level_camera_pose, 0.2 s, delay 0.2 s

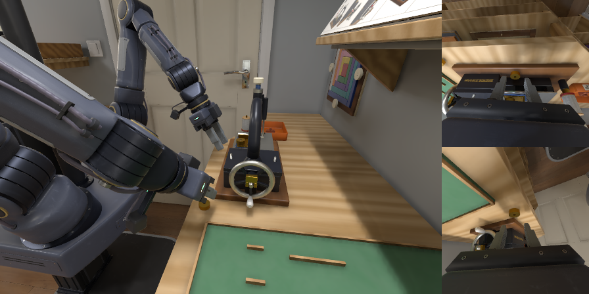R -43 282 359, 35 73 58, -86 0 51, 38. L -1 264 568, 48 87 -15, 29 0 96, 39. Base. Camera 335, 0 44 90, 100 1 0
R489571340535573558414500551038 L500566392548587485529500596039 B500500500

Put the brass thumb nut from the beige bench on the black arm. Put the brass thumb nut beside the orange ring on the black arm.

R489572340535573558414500552038 L501568391
